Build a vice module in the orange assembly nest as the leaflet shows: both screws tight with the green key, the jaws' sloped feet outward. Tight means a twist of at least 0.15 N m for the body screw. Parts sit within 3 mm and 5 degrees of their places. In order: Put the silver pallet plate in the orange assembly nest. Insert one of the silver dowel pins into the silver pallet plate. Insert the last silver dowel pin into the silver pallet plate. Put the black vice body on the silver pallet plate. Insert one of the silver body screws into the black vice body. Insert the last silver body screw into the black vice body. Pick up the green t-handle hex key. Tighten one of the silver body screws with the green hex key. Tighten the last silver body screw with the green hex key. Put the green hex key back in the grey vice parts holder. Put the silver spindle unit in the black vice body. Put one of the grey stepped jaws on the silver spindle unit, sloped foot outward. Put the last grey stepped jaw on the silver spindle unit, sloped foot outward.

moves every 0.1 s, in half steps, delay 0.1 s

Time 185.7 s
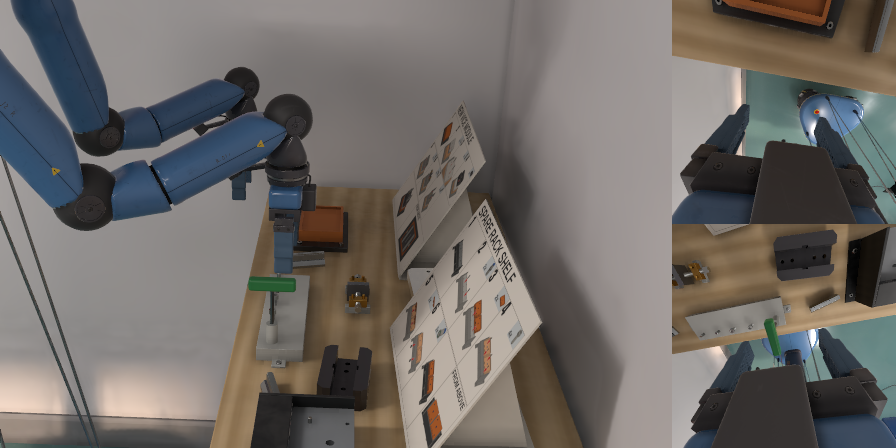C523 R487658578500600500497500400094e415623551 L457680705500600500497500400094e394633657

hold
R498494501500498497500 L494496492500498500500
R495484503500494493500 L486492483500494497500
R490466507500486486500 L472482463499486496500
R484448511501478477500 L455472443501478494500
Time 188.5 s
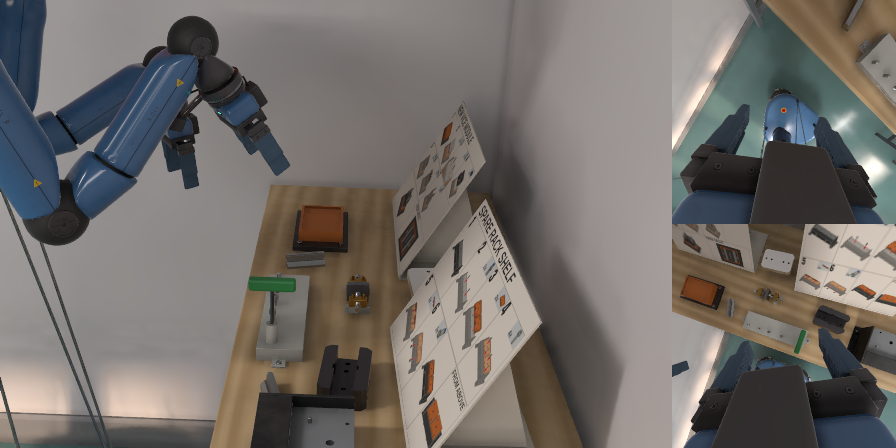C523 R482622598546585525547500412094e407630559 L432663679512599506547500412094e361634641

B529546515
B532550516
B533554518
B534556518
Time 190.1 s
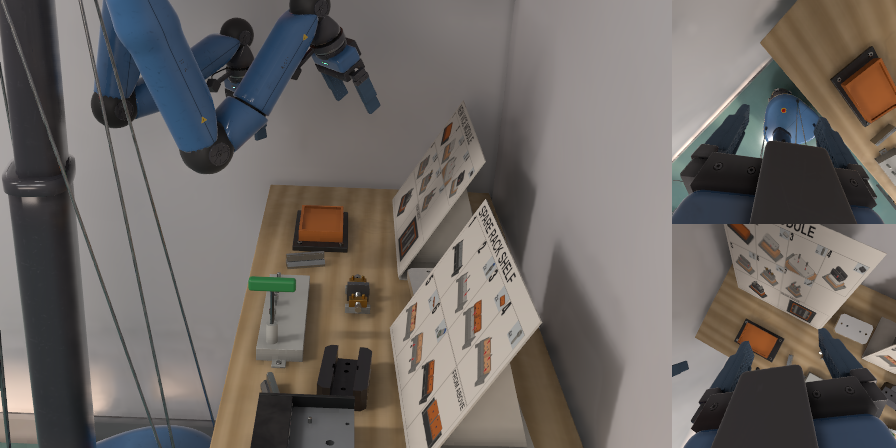C523 R517622681542585531559500419094e448630630 L457663754511599507559500419094e391634705

hold
hold
R507508500498508501500
R512518486498518504500
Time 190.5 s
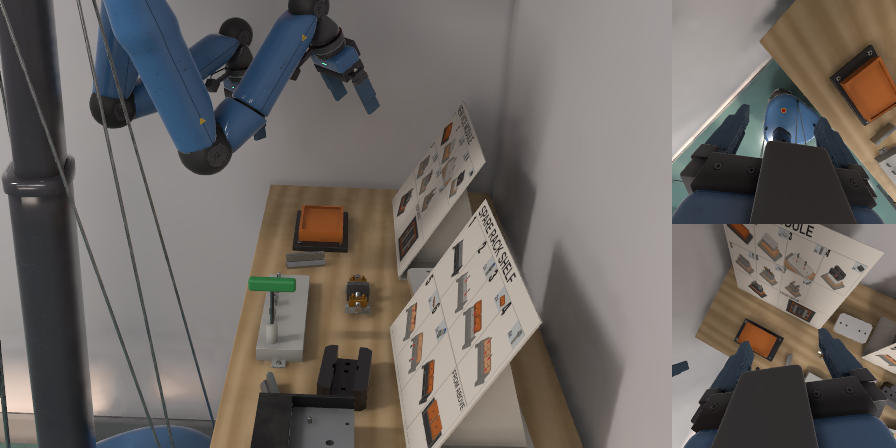C523 R517623680542586529557500418094e448630630 L457663754511599507559500419094e390634705

R521532468496534508500
R531544454495548511500
R538554446495558513500
R541562444496564515500
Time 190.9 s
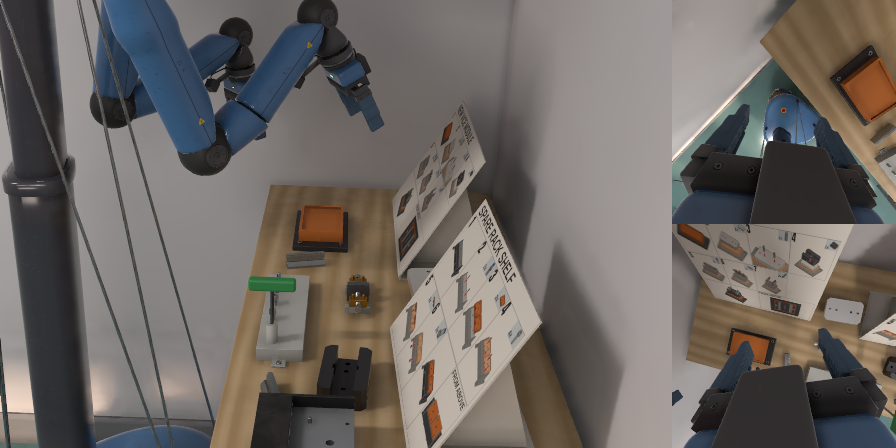C523 R523630673543589515532501405094e448630630 L456663754511599508559500419094e391634705

R541562447497566517500
R539562448500566517500
R538562446501566516500
R538562446503566515500
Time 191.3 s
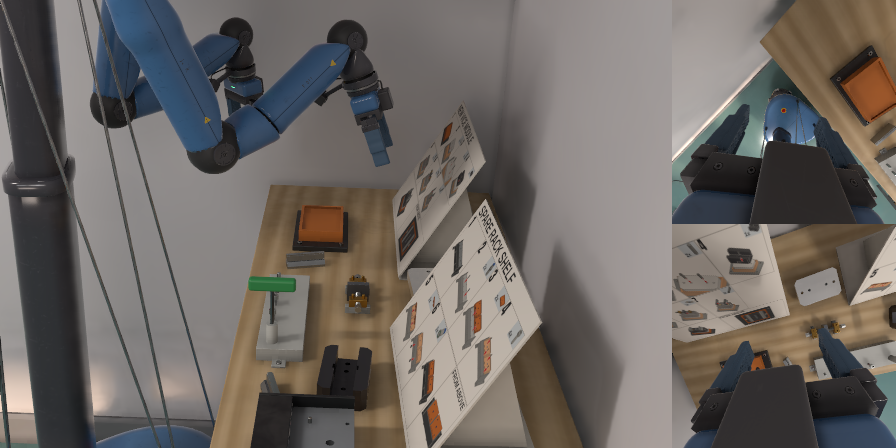C523 R533646660531595493476500403094e453629629 L457663754511599507559500419094e391634705

R537560448506566515500
R538560449508566514500
R537562452509564513500
R537562455512564511500
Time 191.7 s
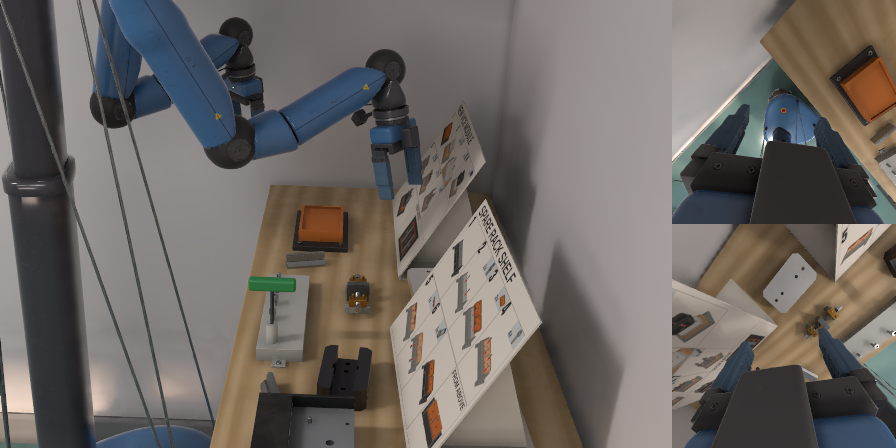C523 R540658650516598486437500423094e460626628 L457663754511599507559500419094e391634705

R540560455514566510500
R538560454516566509500
R538562454516564506500
R537564459515560504500
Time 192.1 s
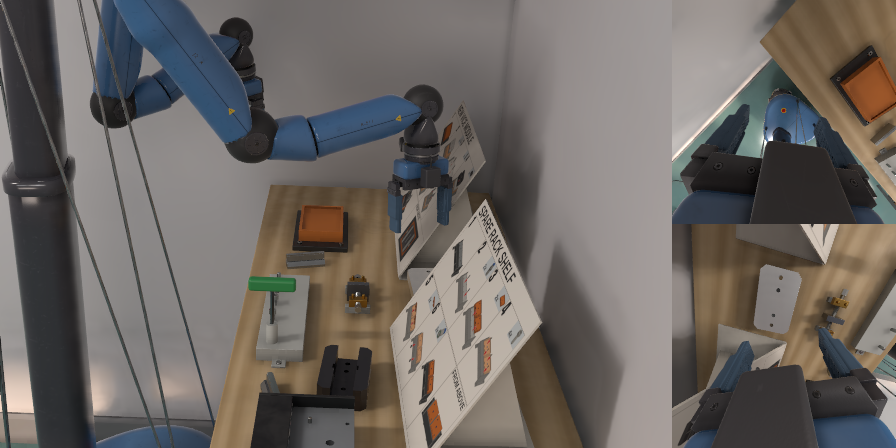C523 R549674638502600494405499468094e471621623 L457663754511599507559500419094e391634705

R531564468511548502500
R522560480507532500500
R512548489504518499500
R505532497503508498500
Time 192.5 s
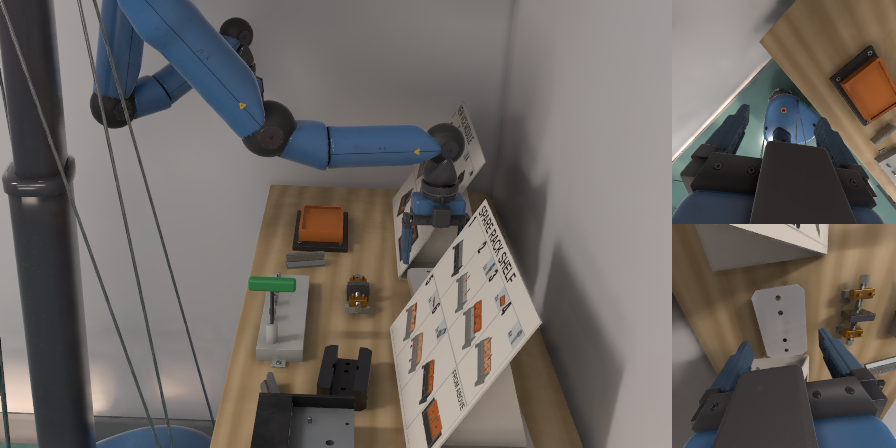C523 R554686633499600499400499494094e476617620 L457663754511599508559500419094e391634705

R500518500
R500508500
R500502500
hold
